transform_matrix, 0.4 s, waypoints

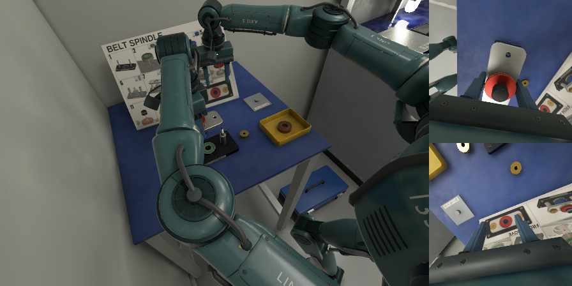R 616 -280 123, 1 1 -100, 76 65 2, 58. L 543 -44 148, -1 -1 -100, 83 -56 0, 58. Base. Camera 259 245 545, 40 -50 -77, -85 -51 -11
right matrix: -0.652 0.758 0.015 0.616 0.758 0.652 0.007 -0.280 -0.004 0.016 -1.000 0.123; gripper: 0.058
left matrix: 0.561 0.828 -0.008 0.543 0.828 -0.561 -0.010 -0.044 -0.013 -0.001 -1.000 0.148; gripper: 0.058
base: 0.000 0.000 0.000

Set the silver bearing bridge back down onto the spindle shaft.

right matrix: -0.650 0.760 0.016 0.616 0.760 0.650 0.005 -0.280 -0.007 0.015 -1.000 0.125
left matrix: 0.572 0.821 -0.002 0.540 0.820 -0.572 -0.014 -0.069 -0.013 0.006 -1.000 0.118; gripper: 0.048
